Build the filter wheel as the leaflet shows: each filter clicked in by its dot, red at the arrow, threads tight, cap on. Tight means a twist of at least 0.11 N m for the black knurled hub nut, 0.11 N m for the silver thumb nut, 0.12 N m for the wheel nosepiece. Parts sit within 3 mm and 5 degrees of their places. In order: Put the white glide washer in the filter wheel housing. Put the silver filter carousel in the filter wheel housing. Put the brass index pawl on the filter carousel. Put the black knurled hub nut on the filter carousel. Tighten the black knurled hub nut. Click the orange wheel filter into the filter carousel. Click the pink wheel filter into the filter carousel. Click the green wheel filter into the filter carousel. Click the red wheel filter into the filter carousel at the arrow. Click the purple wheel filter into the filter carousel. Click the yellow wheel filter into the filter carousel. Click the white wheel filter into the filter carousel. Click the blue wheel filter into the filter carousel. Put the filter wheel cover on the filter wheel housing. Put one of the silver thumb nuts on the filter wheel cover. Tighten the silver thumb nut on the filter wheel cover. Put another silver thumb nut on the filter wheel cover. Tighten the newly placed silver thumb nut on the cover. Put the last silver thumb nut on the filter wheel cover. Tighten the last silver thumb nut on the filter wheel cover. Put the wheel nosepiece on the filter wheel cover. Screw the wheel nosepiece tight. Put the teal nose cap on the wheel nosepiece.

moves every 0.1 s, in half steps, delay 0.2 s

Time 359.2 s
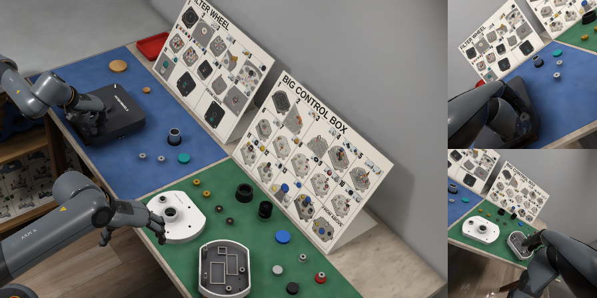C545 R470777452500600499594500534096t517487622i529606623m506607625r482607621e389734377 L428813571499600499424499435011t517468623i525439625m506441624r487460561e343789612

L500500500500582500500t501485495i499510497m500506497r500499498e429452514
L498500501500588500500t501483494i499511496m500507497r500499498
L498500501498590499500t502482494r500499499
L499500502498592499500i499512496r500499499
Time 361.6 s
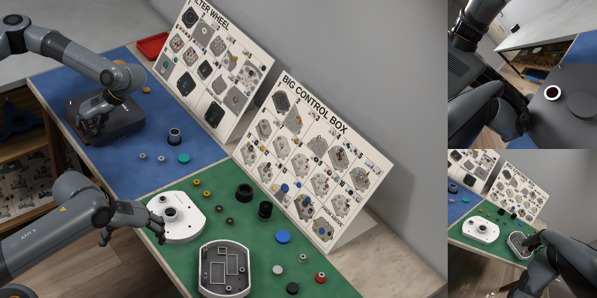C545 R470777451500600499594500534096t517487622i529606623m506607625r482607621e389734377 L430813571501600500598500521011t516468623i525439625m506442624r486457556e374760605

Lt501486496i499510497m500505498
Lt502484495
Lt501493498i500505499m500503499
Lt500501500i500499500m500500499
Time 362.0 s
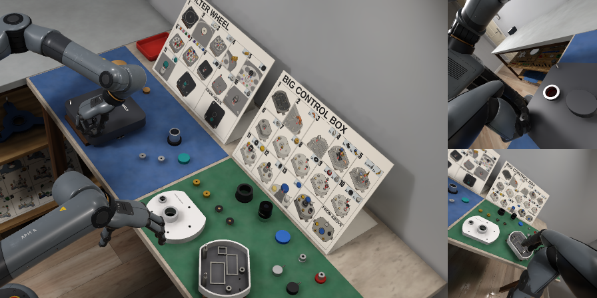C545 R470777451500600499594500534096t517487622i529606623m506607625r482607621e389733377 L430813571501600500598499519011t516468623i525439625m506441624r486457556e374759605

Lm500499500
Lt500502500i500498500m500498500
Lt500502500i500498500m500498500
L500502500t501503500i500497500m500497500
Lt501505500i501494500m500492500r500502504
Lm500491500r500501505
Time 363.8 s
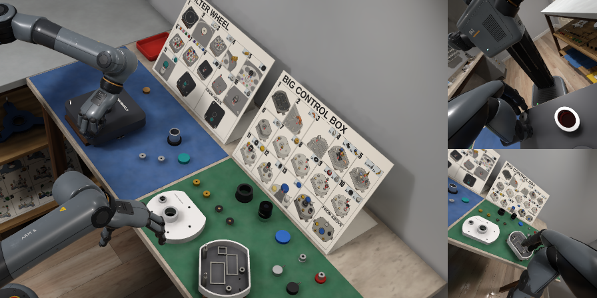C545 R470777452500600499594500534096t517487622i529606623m506607625r482607621e389735377 L429814572501600502553498585028t517476623i526431625m506431624r487460567e364756611

L498502501499410498500
L498502499499410498500
L498498499499410498500e421466506
L496500501499408498500e425464498
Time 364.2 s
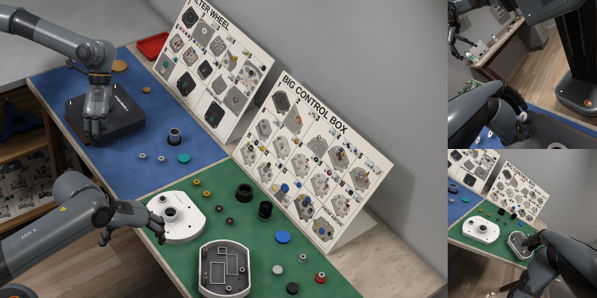C545 R470777452500600499594500534096t517487622i529606623m506607625r482607621e389734377 L429814572500600502487498599028t517476623i526431625m506431624r487460567e348753615

L498500501499414498500
L498500499499418498500
L499500498499422498500
L499500496500424500500
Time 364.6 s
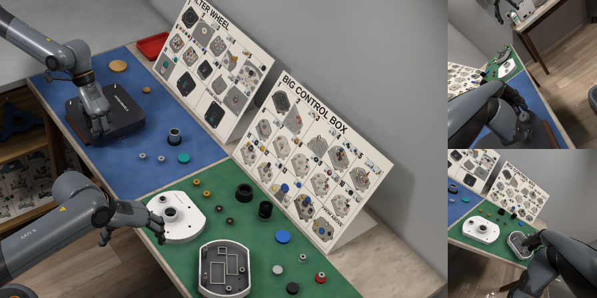C545 R470777451500600499594500534096t517487622i529606623m506607625r482607621e389734377 L429814572499600501429498570028t517476623i526431625m506431624r487460567e332746615

L499500496502428499500
L499498496501446498500
L499498498499468498500
L500500500499480498500
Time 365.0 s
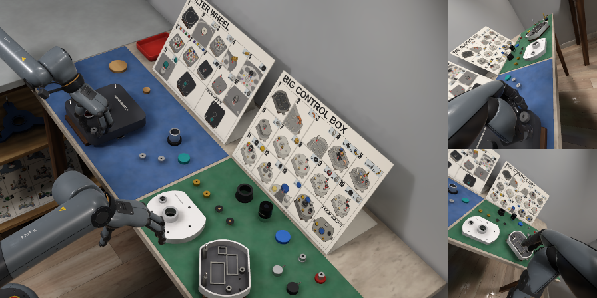C545 R470777452500600499594500534096t517487622i529606623m506607625r482607621e389734377 L428814571498600501403498523028t517476623i526431625m506431624r487460567e326745615

L501502498502482499500e504518505
L501502496502482499500e505544509
L499500498500482500500e499562511
L499500502500480500500e498568509
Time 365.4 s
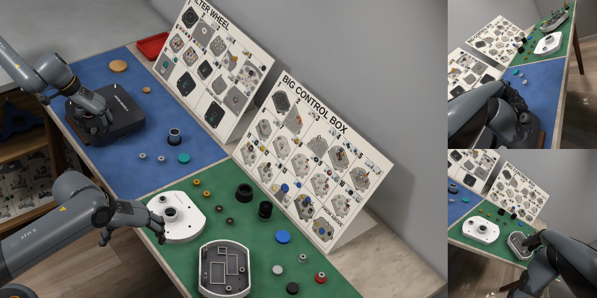C545 R470777452501600499594500534096t517487622i529606623m506607625r482607621e389734377 L428813571499600501400499506028t517476623i526431625m506431624r487460567e326747615

L499500502500480500500e502570506
L500500500500482500500e507570502
Re500506500 L502500499500472500500e517598495
L502498499502450499500e538622487
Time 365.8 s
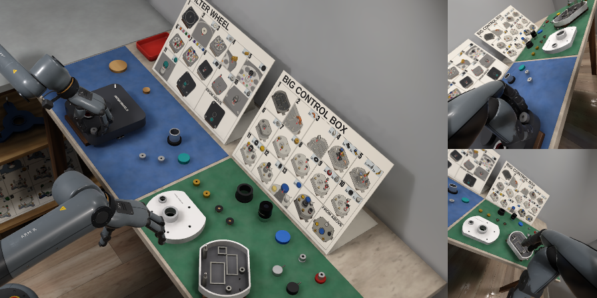C545 R470777452501600499594500534096t517487622i529606623m506607625r482607621e389733377 L428813571499600500400499492028t517476623i526431625m506431624r487460567e326761617

L501498502502434499500e555596482
L499502498500432500500
L501500498501436502500
L501500498502452501500
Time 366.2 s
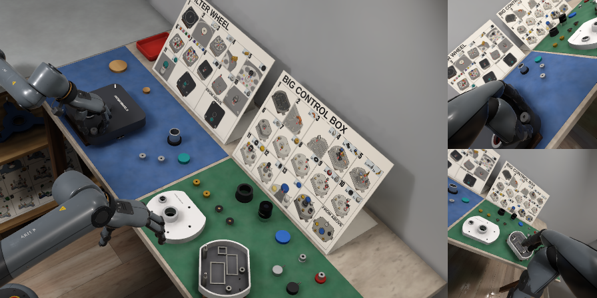C545 R470777452501600499594500534096t517487622i529606623m506607625r482607621e389734377 L428813571500600499411499454028t517476623i526431625m506431624r487460567e333782615

L501500498502468501500
L499502498502484501500
hold
L500500500500500500500
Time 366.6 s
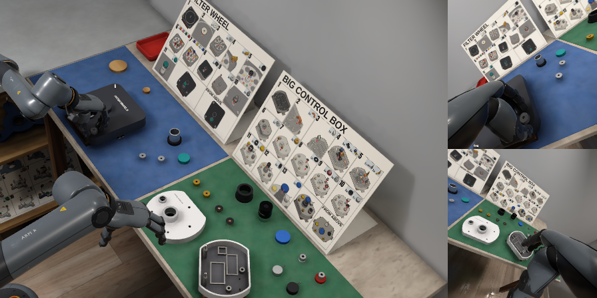C545 R470777451500600499594500534096t517487622i529606623m506607625r482607621e389734377 L429813571499600499430499428028t517476623i526431625m506431624r487460567e344789612

hold
Lt500498500i500504499m500501500
Lt500496500i499507499m500504500
hold
Lt500496500i500504500m500504500
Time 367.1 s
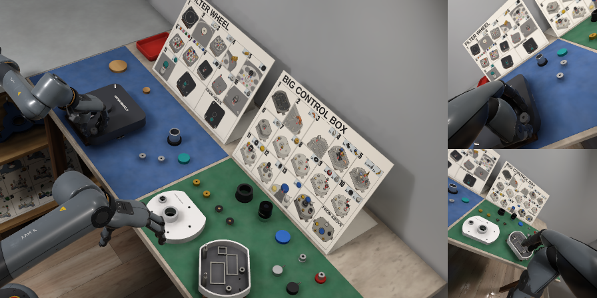C545 R470777452501600499594500534096t517487622i529606623m506607625r482607621e389734377 L429813571499600500431499428026t517475623i525433625m506431624r487460567e345789612

Lt500497500i500504500m500504500
Lt500497500i500499500m500504500
Lt500496500m500504500
Lt500501500m500504500
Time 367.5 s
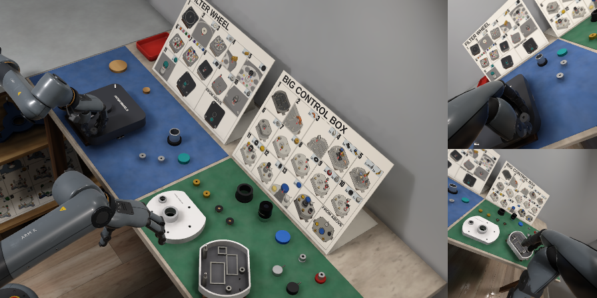C545 R470777452500600499594500534096t517487622i529606623m506607625r482607621e389734377 L429813571499600500431499428017t517470623i525438625m506437624r487460567e345789612

Lm500504500
L500500500500508500500t501493498i500503499m500502499
L500500500500516500500t501485496i499506498m500504497r500500497
L500500500500528500500t501489497i500504499m500502498
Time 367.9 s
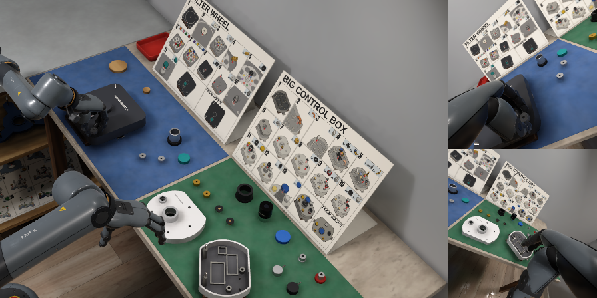C545 R470777452500600499594500534096t517487622i529606623m506607625r482607621e389734377 L429813571499600500430499428016t517471623i525436624m506440625r487460567e345789612

L500498500500540500500t501489497i500504499m500504498r500500497
L502498501500550500500t501487496i500506498m500505498r500500497
L502498501499558498500t501486496i499507498m500506498r500500497
L501498502499562498500r500500497
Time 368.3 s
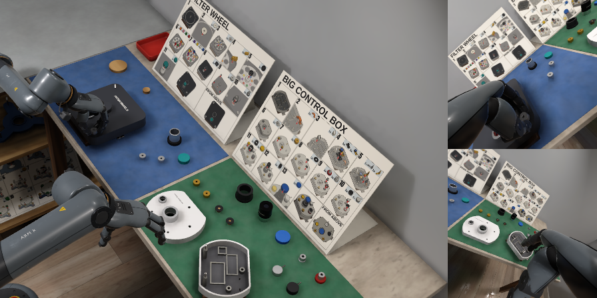C545 R470777451501600499594500534096t517487622i529606623m506607625r482607621e389734377 L428813571498600500415499447012t517468623i525438624m506440624r487460563e339786613

L501498502500562500500t502483494i499507498m500506497r500500497e453458509
L501498502500562500500t502481494i499508498m500508497
L501498502498562501500t502480493i499509497m500508496r500499498
L502498499498564499500r500499498
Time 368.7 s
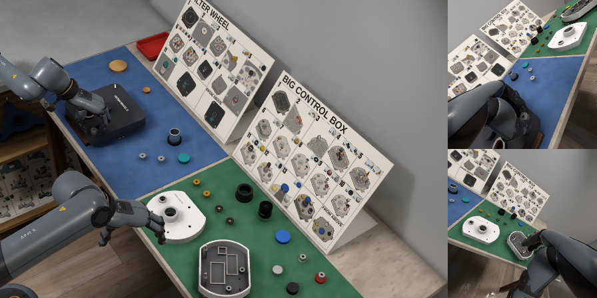C545 R470777452501600499594500534096t517487622i529606623m506607625r482607621e389734377 L428813571498600501400499491011t517467623i525438624m506441624r487460559e328779615

L502498499499562498500
L502498499500562500500
L502500501500562500500r500498499
L502500501498562501500
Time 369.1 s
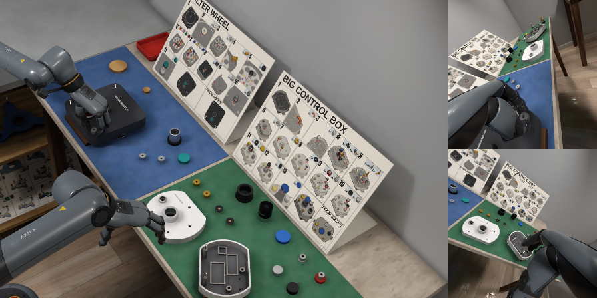C545 R470777452501600499594500534096t517487622i529606623m506607625r482607621e389734377 L428813571499600501407499537011t517467623i525438624m506441623r487459557e324773616

L502500499498562501500
L502500499500564500500
L501498502500564500500
L500498500501562502500
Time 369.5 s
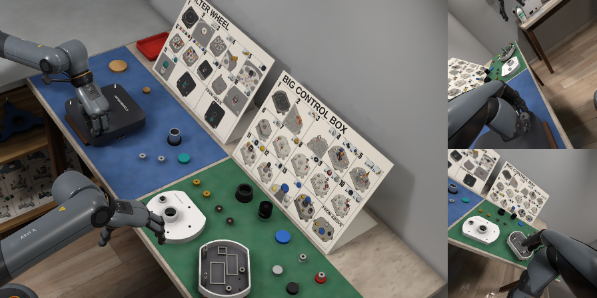C545 R470777452501600499594500534096t517487622i529606623m506607625r482607621e389734377 L429814572500600501433499575011t517467623i525438624m506441623r486457556e329775616

L502500499501562502500
L499500498500564500500
L499500498500562500500
L499500498501562502500
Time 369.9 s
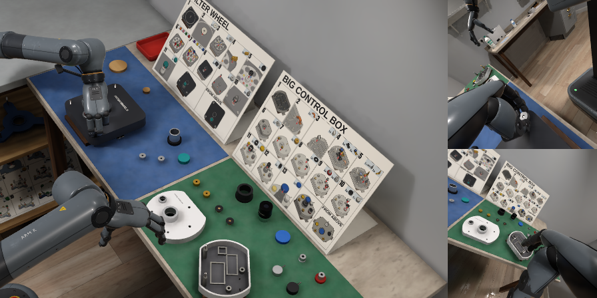C545 R470777452501600499594500534096t517487622i529606623m506607625r482607621e389734377 L429814572501600501475499597010t517466623i525438624m506441623r486457556e340780615

L498498501501562502500t501482493i499511496m500507497
L500498500501562502500
L499500498502562501500t501484494i499509497m500506498e553476487
L500500500502562499500t501487496i499508498m500505498e546450495
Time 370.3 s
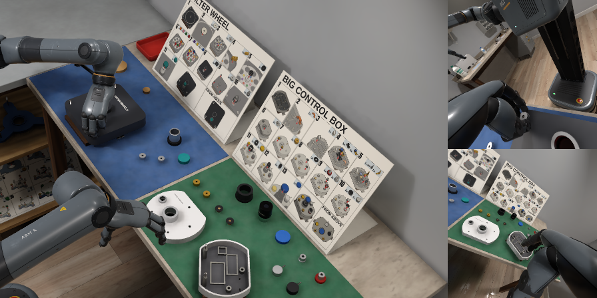C545 R470777451501600499594500534096t517487622i529606623m506607625r482607621e389734377 L429813572501600500521500598010t517466623i525438624m506441623r486457556e352783612

L498500501500562500500t501484495e543444496
L498500501500562500500t502482494i499510497m500507497e542446493
L500500500500562500500t502484495i499508497m500506498e539446489
L499498498500562500500t502482494i499509497m500507497e537448485
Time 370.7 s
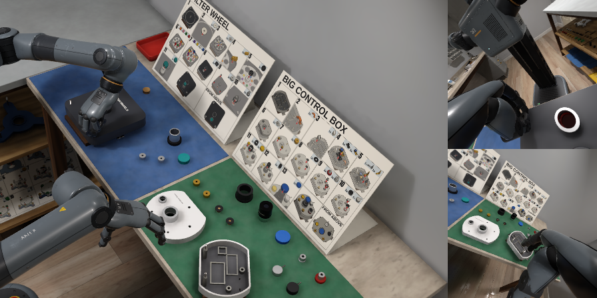C545 R470777451500600499594500534096t517487622i529606623m506607625r482607621e389734377 L430814572501600500563499577011t516467623i525438624m506441624r486457556e363775610

L499498498502560499500t502483494m500506497e535448484
L499500498502554499500t502486496i499507498m500504498e529454486
L499500498500546500500t502487496e521460486
L498500501500534500500m500504499e514468490
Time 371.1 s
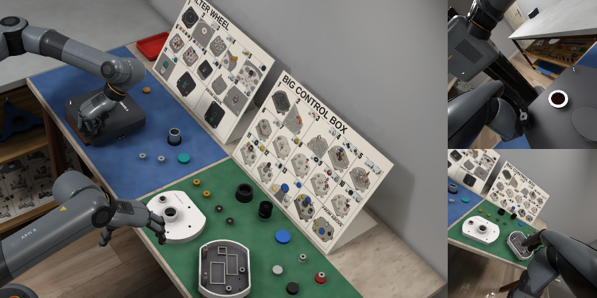C545 R470777452500600499594500534096t517487622i529606623m506607625r482607621e389734377 L430814571501600500591499541011t516467623i525438624m506441623r486457556e371764607

L498500501500522500500t501487496e507480494
Lt501486496
Lt502484494i499508497m500506497
Lt502482493i499510497
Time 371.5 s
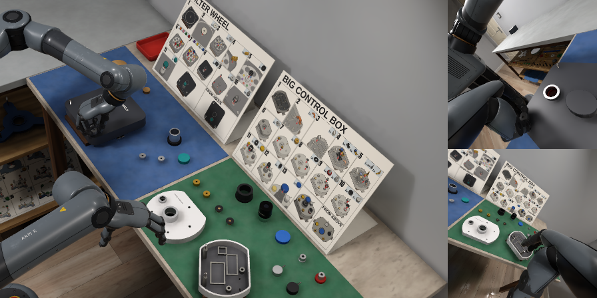C545 R470777451501600499594500534096t517487622i529606623m506607625r482607621e389735377 L430813571501600500598499520011t516467623i525438624m506441624r486457556e374757605

Lt502480493m500507497
Lt502484495i499508498m500505498
Lt501494498i500503499m500502499
Lt500501500i500499500m500499500
Lt500501500m500499500
Lt500501500i500498500m500498500
Lt500502500i500498500m500497500
Lt500505500i501495500m500493500r500501501
Lt500506500m500492500r500501505
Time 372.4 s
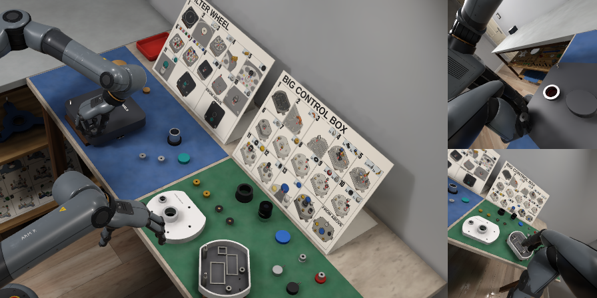C545 R470777451500600499594500534096t517487622i529606623m506607625r482607621e389735377 L430814571501600500598499520015t516470623i525437624m506439624r486457556e375757605

Lt500504500m500495500r500503506
Lm500498501r500502507
Li500499500r500501505
L500500500500490500500r500500504e498490501
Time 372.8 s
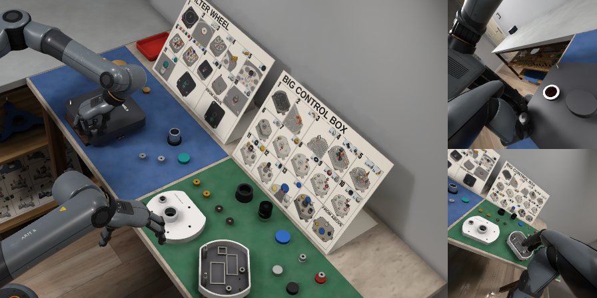C545 R470777452501600499594500534096t517487622i529606623m506607625r482607621e389735377 L430814571501600500598499520027t516475623i525432624m506431624r487459561e374757605

L500500500500474500500e493480504
Re500496500 L500498500500454500500e484480509
L498500501500436500500e471488516
L498500501500420500500e456494523
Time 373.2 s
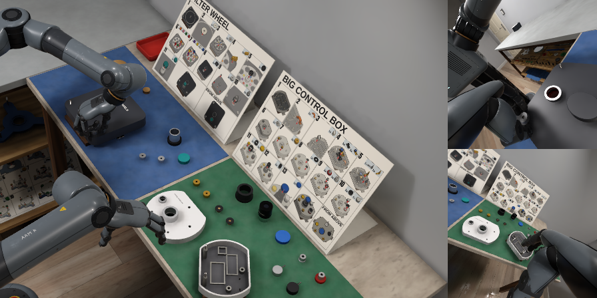C545 R470777452500600499594500534096t517487622i529606623m506607625r482607621e389734377 L430814571501600500596499529028t516475623i526431624m506431625r487460566e374755605

L499498502500408500500e440498529
L496498501500402500500
L498498501499398498500
L498498501498400499500
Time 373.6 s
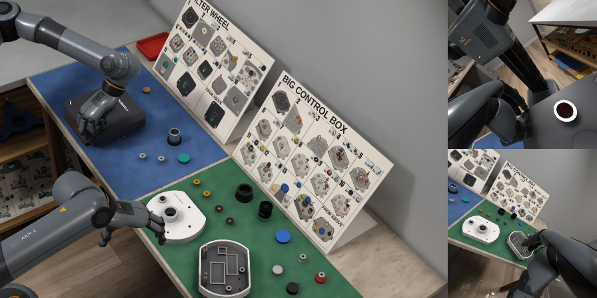C545 R470777451500600499594500534096t517487622i529606623m506607625r482607621e389735377 L430814571501600501565499576028t516475623i526431624m506431625r487460567e365753609

L498498501498400499500e412472518
L498500499499400498500
L498500499499400498500
L496500501500406500500
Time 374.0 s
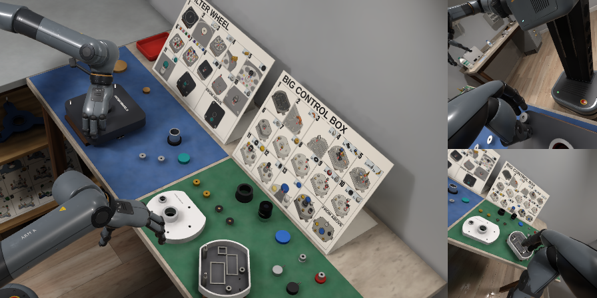C545 R470777452500600499594500534096t517487622i529606623m506607625r482607621e389734377 L429813572500600501495499600028t516475623i526431624m506431625r487460567e348749615

L499500502500410500500
L500500500499416498500
L499498496499422498500
L499498496501428498500
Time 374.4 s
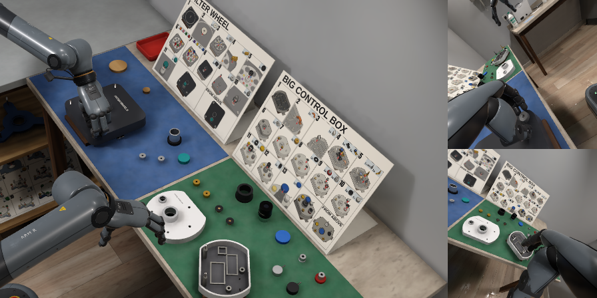C545 R470777452500600499594500534096t517487622i529606623m506607625r482607621e389734377 L428814572498600502431497572028t516476623i526431624m506431625r487460567e332744615

L499498496501448496500
L499498496499470496500
L499500498499480498500
L502500499502482499500
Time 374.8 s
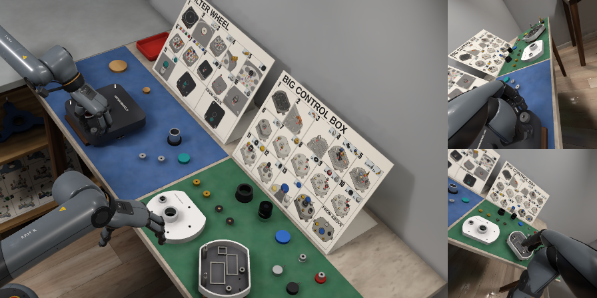C545 R470777451500600499594500534096t517487622i529606623m506607625r482607621e389734377 L428813571499600501404499529028t516476623i526431624m506431625r487460567e326744614

L500500500500482500500
L499502498500482500500
L499502498501482502500e502530508
L499500498501482502500e501554510
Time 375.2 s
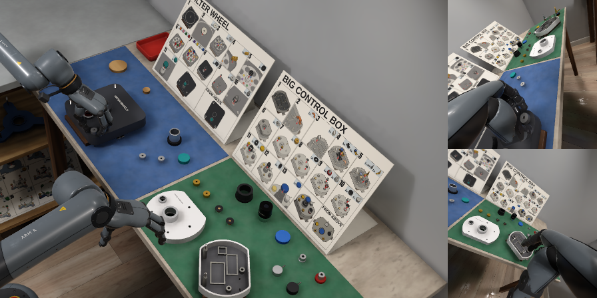C545 R470777452500600499594500534096t517487622i529606623m506607625r482607621e389734377 L428813571499600500401499515028t516476623i526431624m506431625r487460567e325745615

L499500502500482500500e498564509
L500500500502482499500e502566508
Re502506499 L502500499502476499500e510588506
L501500498500458500500e524640497
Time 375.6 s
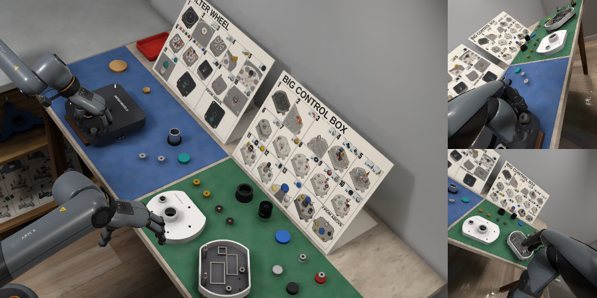C545 R470777452500600499594500534096t517487622i529606623m506607625r482607621e389734377 L428813571499600500400499501028t516476623i526431624m506431625r487460567e326754616

L501498502500438500500e542640486
L501500502500430500500e557596482
L502498499502430499500
L501500498502438501500
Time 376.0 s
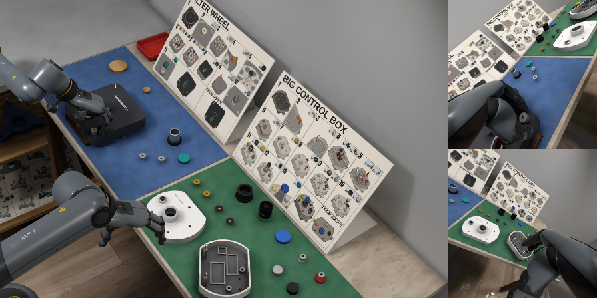C545 R470777452500600499594500534096t517487622i529606623m506607625r482607621e389735377 L428813571499600499404498470028t516476623i526431624m506431625r487460567e330779616

L501500496502454501500
L501500496502472499500
L501500498502488499500
hold
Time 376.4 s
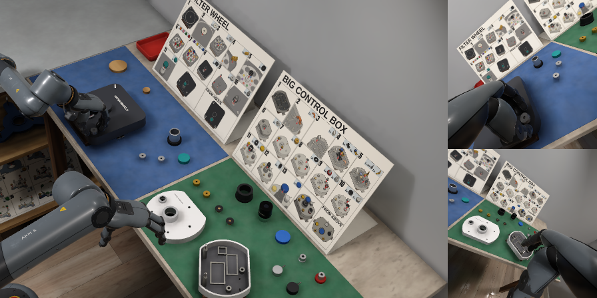C545 R470777451500600499594500534096t517487622i529606623m506607625r482607621e389734377 L428813571499600499427499432028t516476623i526431624m506431625r487460567e343788612

L500500500
hold
Lt501496500i500503500m500505500
Li500504500
Lt500496500m500505500
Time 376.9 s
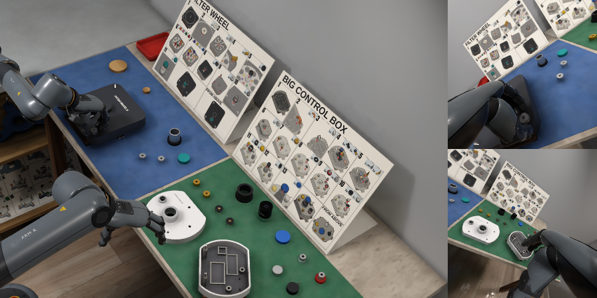C545 R470777452501600499594500534096t517487622i529606623m506607625r482607621e389734377 L429813570500600500431499428028t516476623i526431624m506431625r487460567e345789612

Lt500497500i500504500m500505500
Lt500497500i500504500m500505500
Li500504501m500505500
Lt500497500i500504500m500501499
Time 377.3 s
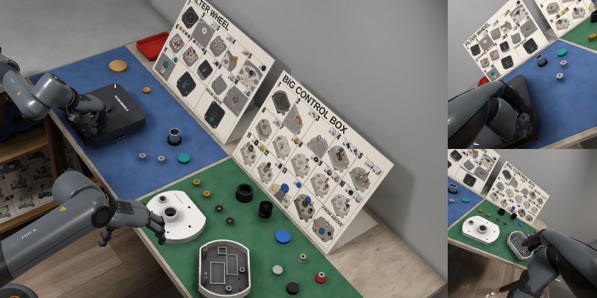C545 R470777452501600499594500534096t517487622i529606623m506607625r482607621e389734377 L429813570499600500431499428018t517471623i525435624m506437625r487460567e345788612

Lt500502500m500500499
Lt501494498i500503498m500505498r500500499
Lt501487496i500506498m500509497r500500497
L499500498500502500500m500507498
L498500499500510500500t501486496i499507498m500507497r500500497
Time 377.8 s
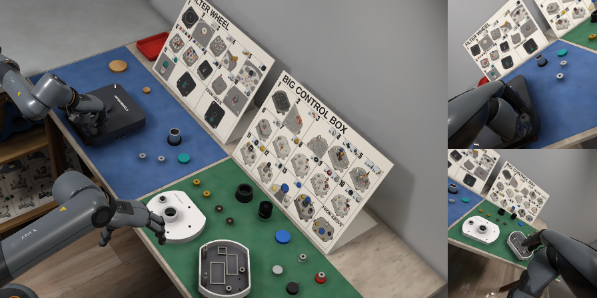C545 R470777452500600499594500534096t517487622i529606623m506607625r482607621e389734377 L429813570499600500431499428014t517470623i525439625m506440624r487460566e345788612

L498500499500520500500r500500497
L498500501500530500500r500500497
L498500501500538500500r500500497
L498500501500546500500t502485495i499508497m500508496r500500497
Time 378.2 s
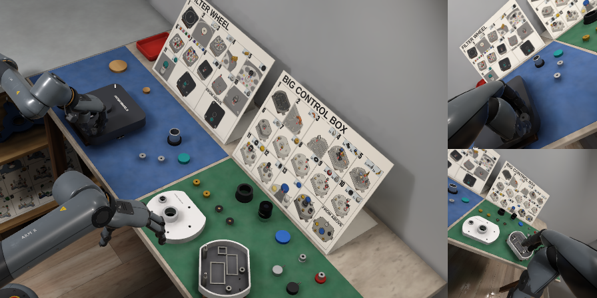C545 R470777452500600499594500534096t517487622i529606623m506607625r482607621e389734377 L429813570499600500425499433011t517468623i525439625m506441625r487460562e342787612

L498500501500554500500t502483495i499510497m500509496
L498498501498556501500t502481493i499511496m500510495r500499498e452478507
L500498500498554501500e460478505
L500500500500554500500m500510496r500499499
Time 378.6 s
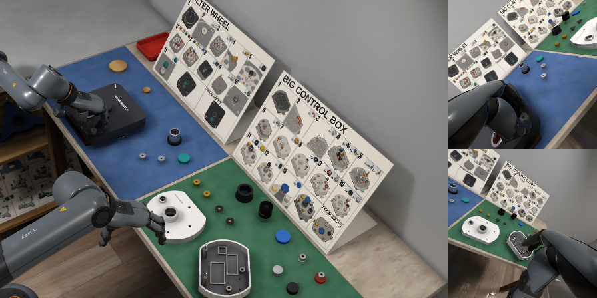C545 R470777452500600499594500534096t517487622i529606623m506607625r482607621e389734377 L428813571499600500407499462011t517468623i525439624m506441624r487460559e333782615

L500500500500556500500r500499499
L498500501500556500500
L498500501500554500500
L500500500500554500500
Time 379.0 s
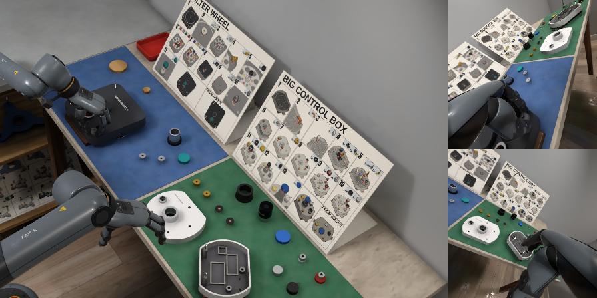C545 R470777452501600499594500534096t517487622i529606623m506607625r482607621e389734377 L428813571499600501400499503011t517467623i525439624m506441624r487458557e326777616

L500500500498556501500
L501500502498556501500
L501500502500556500500
L501498502500556500500
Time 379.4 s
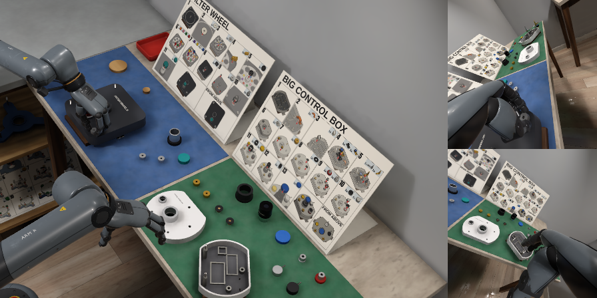C545 R470777452501600499594500534096t517487622i529606623m506607625r482607621e389734377 L428813571499600501410499543010t517467623i525439624m506442624r487458557e325774616

L501498502500556500500
L502500501500556500500
L500500500500554500500
L500500500502554499500
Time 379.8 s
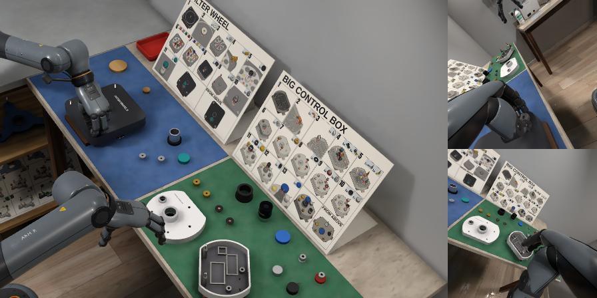C545 R470777451501600499594500534096t517487622i529606623m506607625r482607621e389734377 L429813571500600500435499576010t518467623i525439624m506442624r487458557e331777616

L502500499502556499500t500483494i499510496m500508496r500499499
L502498499501554502500t499487496i499508497m500506497
L500498500501554502500t500484495i499509497m500507497
L500498500502556499500t500482494i499510497m500508496
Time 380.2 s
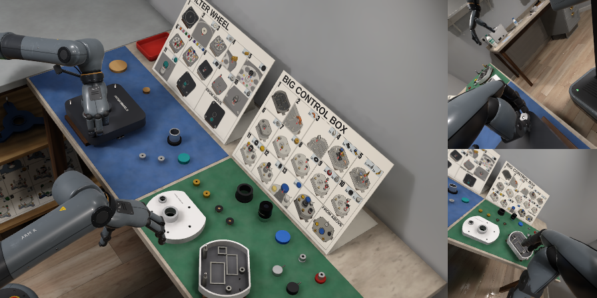C545 R470777452501600499594500534096t517487622i529606623m506607625r482607621e389734377 L429813571501600501472499596010t518468623i525439624m506442624r486458556e341782615

L501500502502556499500t501481494m500509496
L500500500500554500500
L500500500501554502500i499511496e548490487
L500500500502556501500t501486495i499508497m500507497e545472491
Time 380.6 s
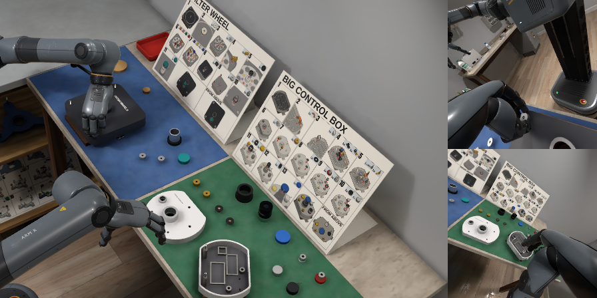C545 R470777452501600499594500534096t517487622i529606623m506607625r482607621e389734377 L429813572501600501513499599011t517467623i525439624m506442624r486457556e352783612

L500500500502556499500t501487496m500506498e540460495
L500500500500554500500t501485495m500507497e538458494
L500500500500554500500t501485495e535458492
L500500500502554499500t500487496i499507498m500506497e535460490
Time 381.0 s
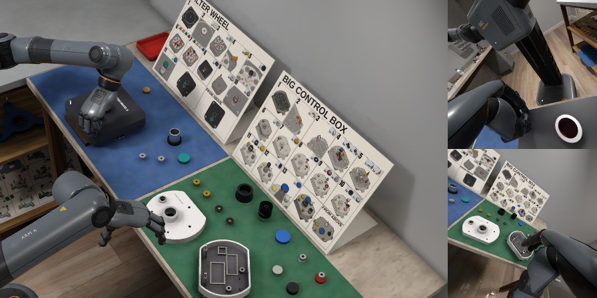C545 R470777451500600499594500534096t517487622i529606623m506607625r482607621e389734377 L429813571501600500552499585011t517468623i525439624m506442625r486457556e361779610

L500500500502554499500e532462489
L502500499500554500500e532464487
L501500502500552500500e528460488
L500500500500546500500t500486495i499508497e522456490
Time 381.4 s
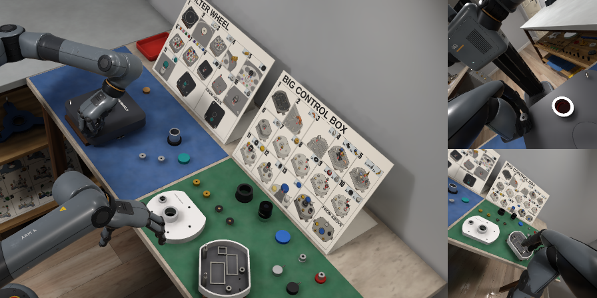C545 R470777451501600499594500534096t517487622i529606623m506607625r482607621e389734377 L429813571501600500582499557011t517468623i525439624m506442624r486457556e369770608

L500500500500536500500t500487496e516462491
L500500500500526500500e510474493
L498500501502516499500e505484496
hold
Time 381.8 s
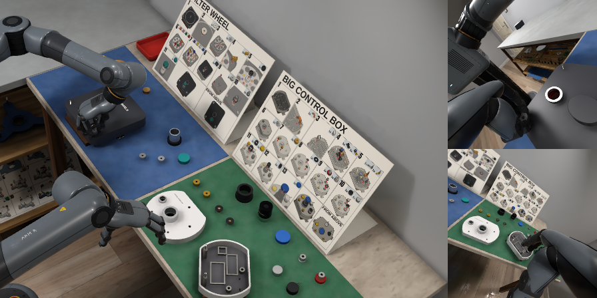C545 R470777451501600499594500534096t517487622i529606623m506607625r482607621e389734377 L430813571501600500596499526011t517468623i525439624m506441624r486457556e374761606

L500500500
Lt501486496
hold
Lt500492498i500504499m500504499
